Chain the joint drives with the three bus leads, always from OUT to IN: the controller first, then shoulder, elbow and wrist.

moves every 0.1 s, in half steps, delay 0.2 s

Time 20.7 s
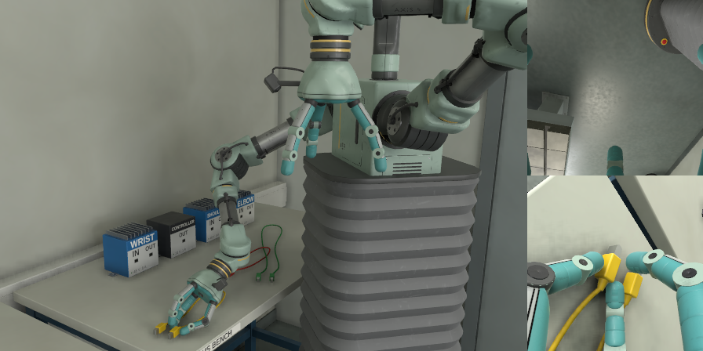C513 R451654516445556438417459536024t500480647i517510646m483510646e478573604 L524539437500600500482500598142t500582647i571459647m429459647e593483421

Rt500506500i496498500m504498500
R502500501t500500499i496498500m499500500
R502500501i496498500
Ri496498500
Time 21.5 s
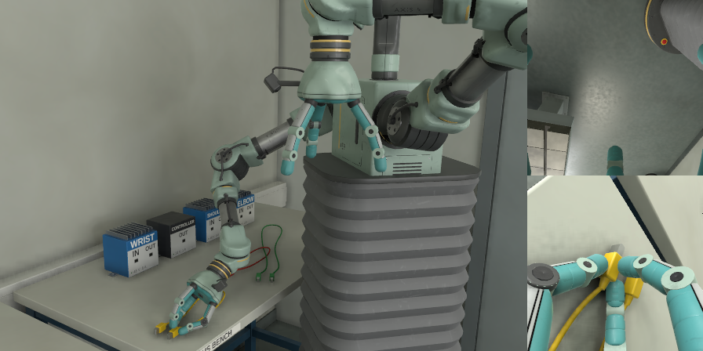C513 R450655516445556438417459537013t500485646i509505646m485509646e478574604 L524539437500600500482500598142t500582647i571459647m429459647e593483421

Rt500520488i481489485m524483482
R501494504t500522486i480488482m525482479
R501494504
R501490504t500520488i483490485m522483482
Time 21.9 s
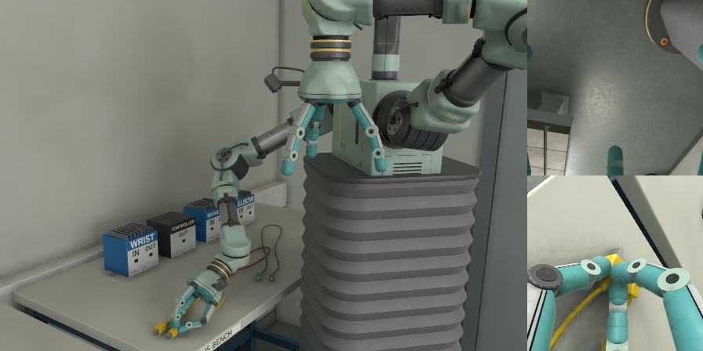C513 R451654516445555437417459537004t500487645i503502642m490509645e478573604 L524539437500600500482500598142t500582647i571459647m429459647e593483421

R502478508t500515492i488492491m517486488
R502464514498502501500i489493492
R503448536489508499500
R507440560479516497500
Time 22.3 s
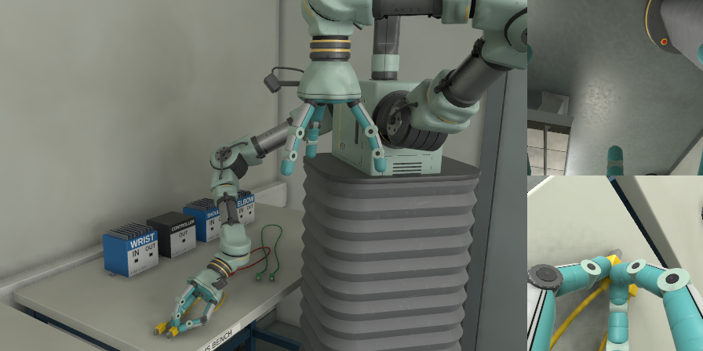C513 R451653516445556438417459536004t500487645i503502641m491510645e477572604 L524539437500600500482500598142t500582647i571459647m429459647e593483421

R509442591464526495500
R512448610453534494500t500517490i487492490m518485486
R512460625447538493500t500519488i485491488m521483483e561546639
R511466631445540494500t500522487i483490486m523481481e573546630
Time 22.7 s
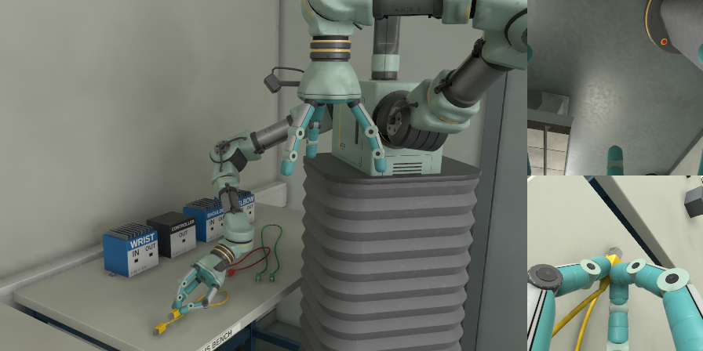C513 R451644524441550437419464547004t500487645i503502641m491510645e477570616 L524539437500600500482500598142t500582647i571459647m429459647e593483421

R511476631443540494500t500523486i481489484m524481479e578542618
R511482631443542494500i482489484e583538606
R511488631443540494500t500522486e582532592
R510490634445540494500e577524581
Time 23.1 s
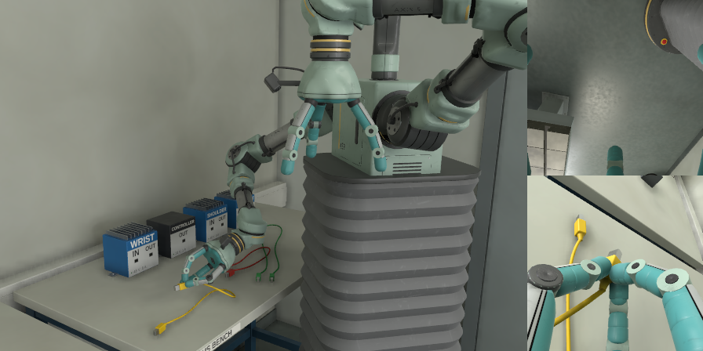C513 R452638546428534439432486572003t500488645i502502641m491510645e488578639 L524539437500600500482500598142t500582647i571459647m429459647e593483421

R508494634445540494500e572518570
R508498634445542494500e565514560
R506500633445542494500e558512549
R505502631445542494500e552508542
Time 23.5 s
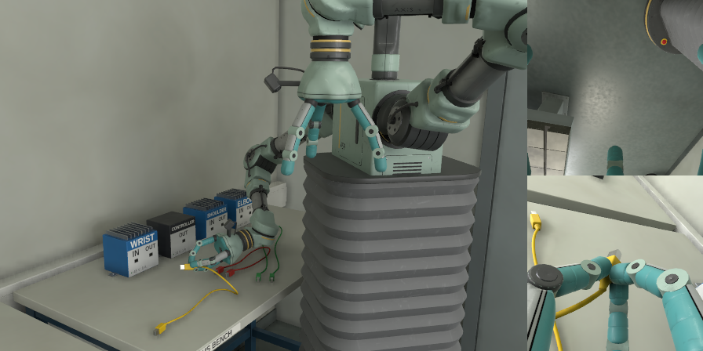C513 R453636568416519449451515586003t500488645i502502641m491510645e502582654 L524539437500600500482500598142t500582647i571459647m429459647e593483420

R503504629445542494500t500520488i485491488m521482482e546504535
R503508629447540493500t500521487i484490487m523481481e541502531
R499510631447540495500t500522486i482489485m524480479e534498526
R496514629447540493500t500520488i485491488m521481482
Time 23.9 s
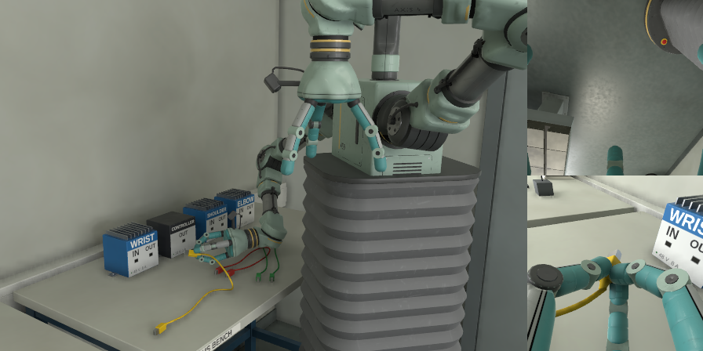C513 R454636591406509466474545585003t500488645i502502641m491510645e511583662 L524539437500600500482500598142t500582647i571459647m429459647e593483421

R492516628447542493500t500516491i490494493m516484487
R489522625447542493500
R485526618447542493500t500517490i489493492m518483486
R480530606447540493500
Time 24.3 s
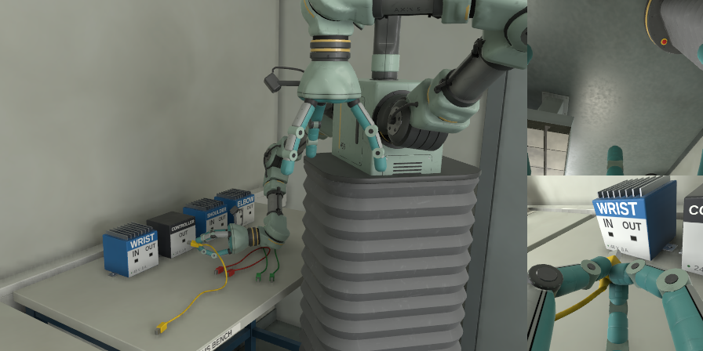C513 R453638614401505487495571570003t500487645i502502641m491509645e517582667 L524539437500600500482500598142t500582647i571459647m429459647e592483421

R477530587453536494500t500520488i486492489m520482483e493500496
R475530564462530495500t500522486i484490486m523480480e487502491
R480524540476520496500t500523486i483490486m524479479e486504487
R484518525t500520487i485491488m521481481
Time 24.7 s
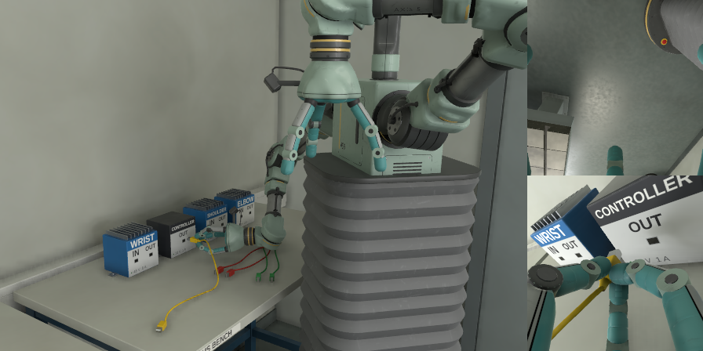C513 R450643633401509509512589545003t500487645i502502641m491509645e519582669 L524539437500600500482500598142t500582647i571459647m429459647e592483421

R491510513496502499500t500516491i491494493m516484487
hold
R501500502500500500500
Rm516483487
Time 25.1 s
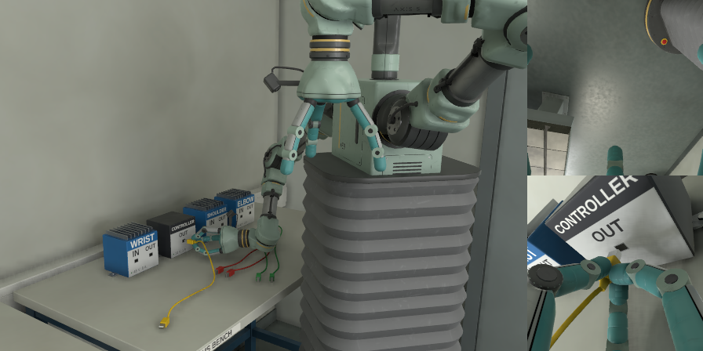C513 R446647639402511516516593534003t500487645i502502641m491509645e517582667 L524539437500600500482500598142t500582647i571459647m429459647e592483420

hold
hold
R500496500502506499500
R501496502506510498500
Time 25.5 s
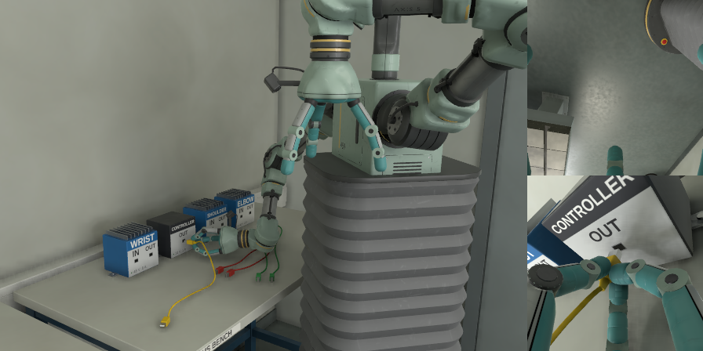C513 R446648639402512516516593534003t500487645i502502641m491509645e517582667 L524539437500600500482500598142t500582647i571459647m429459647e593483420

R497498503
R495498505
R494498508
R494498508
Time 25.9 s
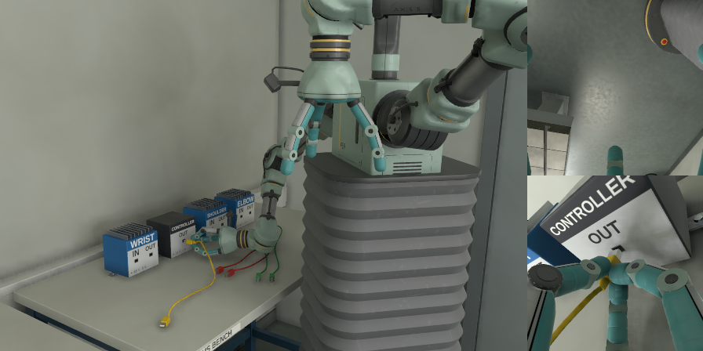C513 R446648639403512520518592535003t500487646i502502641m491509645e517583666 L524539437500600500482500598142t500582647i571459647m429459647e592483420

R494498508
R493498506
R495496505i491495494
R495496505t500519489i489493492m518481484
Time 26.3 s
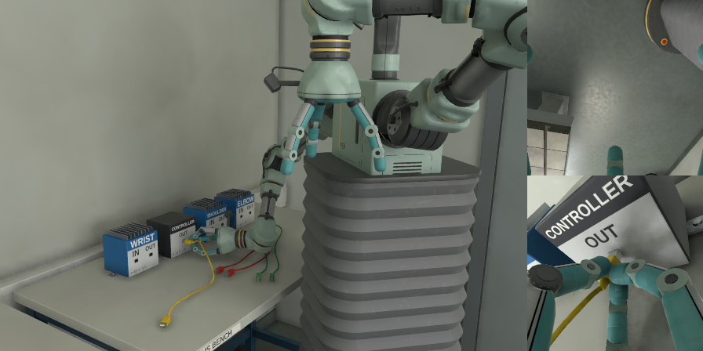C513 R444648640403512520519592535003t500487646i502501641m491509645e516583666 L524539437500600500482500598142t500582647i571459647m429459647e592483420

Rt500521487i486492490m521480482
Rt500523485i484491487m523479479
hold
hold
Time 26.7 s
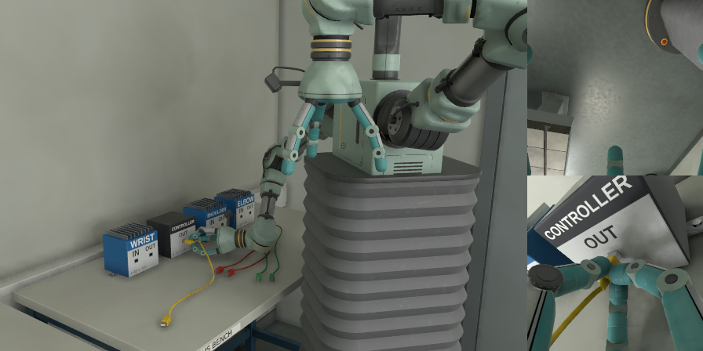C513 R444648641403512520519592535003t500487645i502501641m491509645e516583666 L524539437500600500482500598142t500582647i571459647m429459647e592483420

R493496506500502500500m523478478
R487496507
R484496508
R480496511
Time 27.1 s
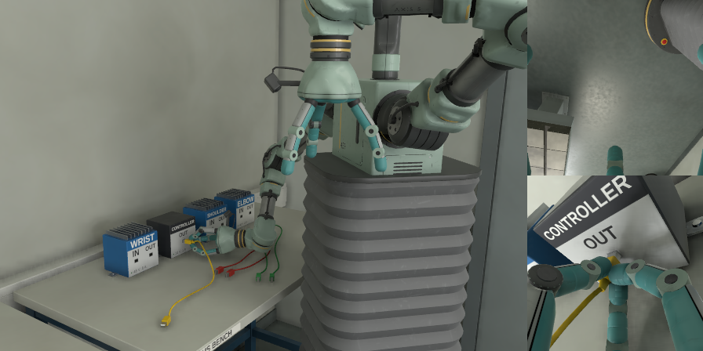C513 R444648641403512521519592535003t500488645i502501641m491509645e516583666 L524539437500600500482500598142t500582647i571459647m429459647e592483420

R478496510
R476496512
R472496513
R472496513t500522487i482489485m525482480
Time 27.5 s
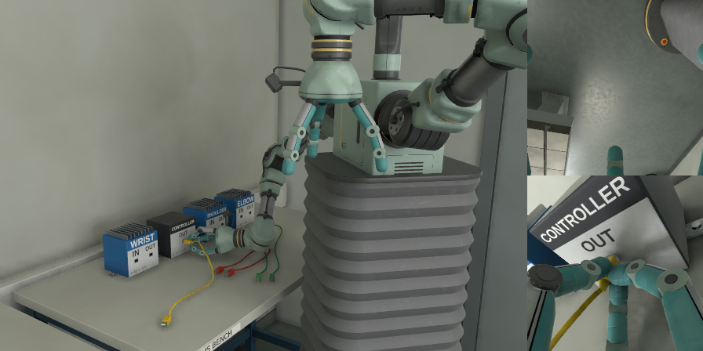C513 R443648642403513521520591536002t500488645i502501640m491509644e516583666 L525539437500600500482500598142t500582647i571459647m429459647e592483420

R474494513
hold
Rt500518489i488492490m519481483
Rt500514492i492494494m514484488
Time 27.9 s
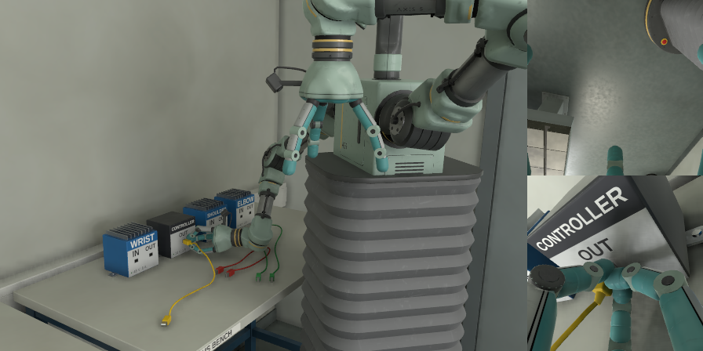C513 R441647644403512521519591536000t500491644i498500638m496511643e515582666 L524539437500600500482500598142t500582647i571459647m429459647e592483420

Rt500494503i513506509m495494504
Rt500490503i520510508m488500503
R497498497t500490502
R501496498t500491502m486500502
